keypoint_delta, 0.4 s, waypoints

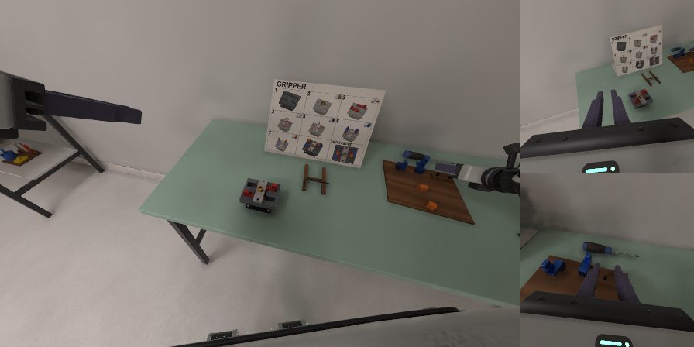R 700 468 456, 20 58 79, 97 0 -25, 35. L -233 154 281, 35 58 73, 90 0 -43, 19. Base. Head -7 48. Camera 531, 0 74 67, 100 0 0

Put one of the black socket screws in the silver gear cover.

R499526501515499497486499504 L500500500 B500500500 E500500
